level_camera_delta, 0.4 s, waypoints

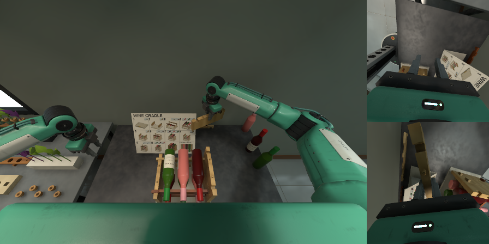R 148 525 489, 0 100 1, 44 0 -90, 18. L -398 505 267, 0 100 0, -2 0 100, 38. Base. Head 0 49. Camera 827, 0 76 65, 100 0 0

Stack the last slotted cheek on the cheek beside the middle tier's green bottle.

R375482407500449500482 L500501500 B500500500 E501501
